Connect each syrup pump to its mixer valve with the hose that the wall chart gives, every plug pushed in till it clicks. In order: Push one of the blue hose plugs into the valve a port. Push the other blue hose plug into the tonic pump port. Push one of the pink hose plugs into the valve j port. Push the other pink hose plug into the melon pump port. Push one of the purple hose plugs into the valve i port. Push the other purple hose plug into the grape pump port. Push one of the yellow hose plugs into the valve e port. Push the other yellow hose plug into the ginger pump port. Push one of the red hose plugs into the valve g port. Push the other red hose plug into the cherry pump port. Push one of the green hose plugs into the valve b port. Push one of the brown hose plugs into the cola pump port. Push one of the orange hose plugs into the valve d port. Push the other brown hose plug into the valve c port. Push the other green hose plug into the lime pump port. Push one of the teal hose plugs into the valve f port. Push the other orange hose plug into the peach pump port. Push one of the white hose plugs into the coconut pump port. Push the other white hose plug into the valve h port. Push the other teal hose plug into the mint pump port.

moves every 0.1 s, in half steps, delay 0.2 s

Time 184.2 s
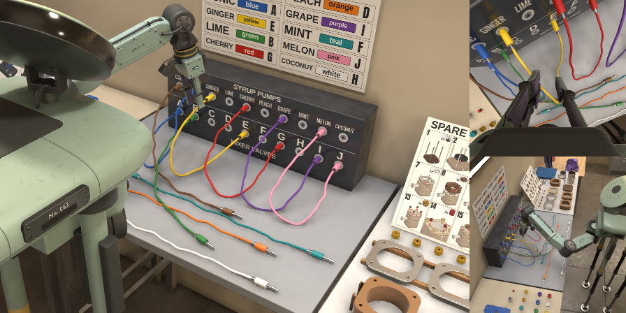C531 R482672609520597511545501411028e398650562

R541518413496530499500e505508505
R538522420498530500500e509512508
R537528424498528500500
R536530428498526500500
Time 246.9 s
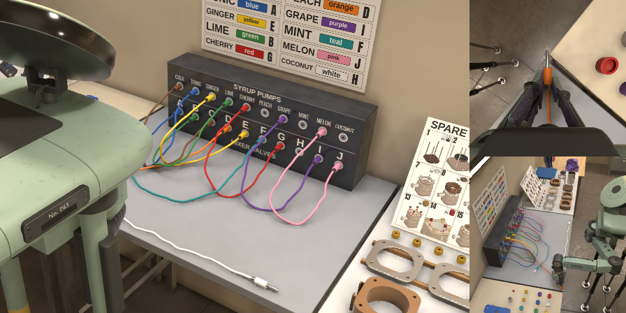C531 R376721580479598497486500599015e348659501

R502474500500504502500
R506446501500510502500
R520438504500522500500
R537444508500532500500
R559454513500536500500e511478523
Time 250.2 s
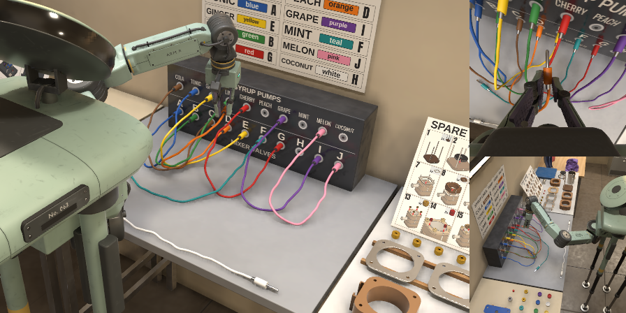C531 R504673604506598521595501468015e421642565

R562540515502526498500
R535542510500514498500
R513536505
R502518502
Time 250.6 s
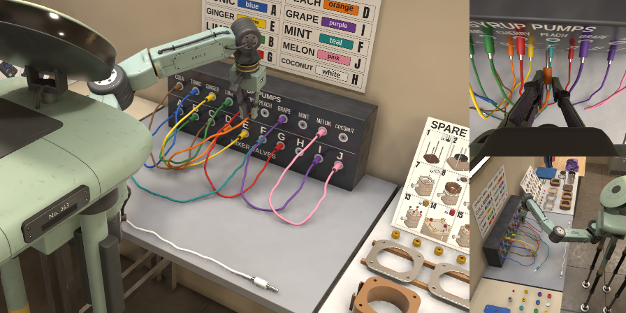C531 R520679608511598519585501448015e431647568

R498506502500500500500
hold
hold
hold
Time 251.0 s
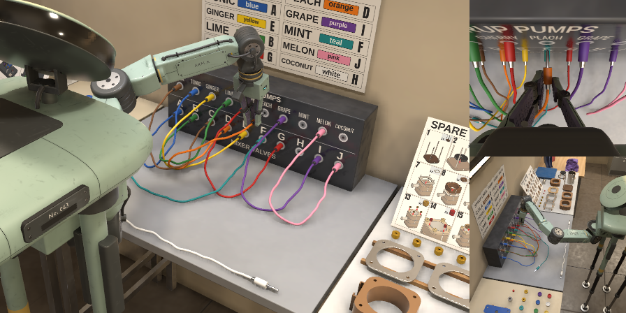C531 R520682608512597519585500447015e431648569

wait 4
R502500502
R503498507
R504498509
R504498509
R506500509
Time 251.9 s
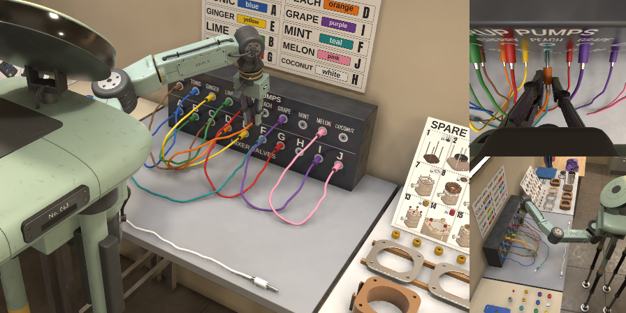C531 R521682609512598519585500447015e432648569

R506500509
R506500509
R506500509
R506500509
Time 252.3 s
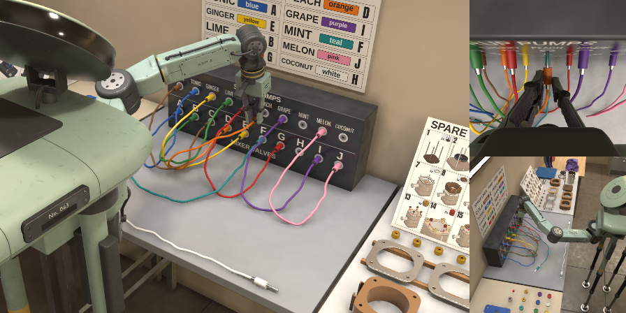C531 R522682611512598519585500447015e434648569

R506500509e507494497
R506500511
R506500511
R508500512
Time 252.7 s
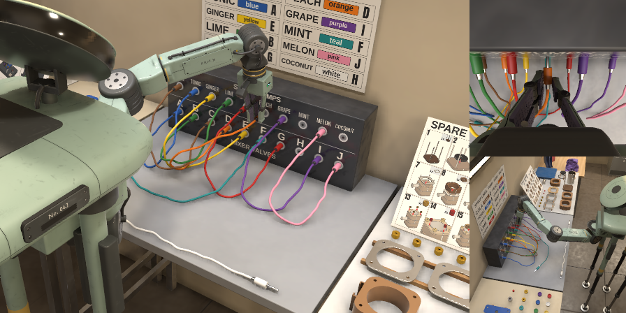C531 R523682613511598518585500447015e436648569

R508500512
R508500512
R509500514
R509500516
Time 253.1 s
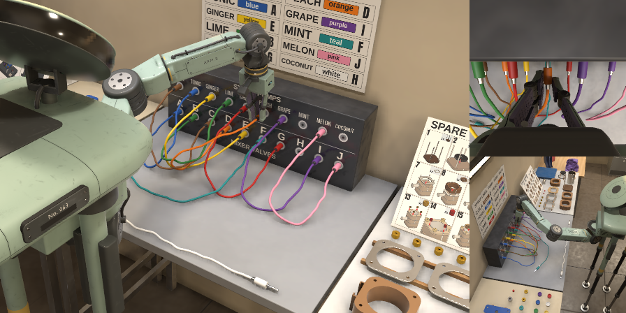C531 R524682615511598518585500447015e439648569

R509502516
R509502516
R507502514
hold
